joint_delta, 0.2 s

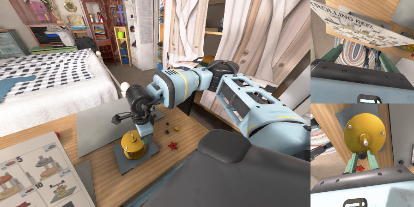R joints 122 45 -97 123 -89 85 1, 414 -170 108, 1 0 -100, 97 -22 1, 30. L joints 4 137 40 105 133 -86 40, 436 283 338, 0 0 -100, 0 -100 0, 110. Torso joints 407. Base. Head -38 39. Camera 181 -53 504, 61 -48 -63, -62 -79 0

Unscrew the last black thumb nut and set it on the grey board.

R501503499502500495784500 B500500500
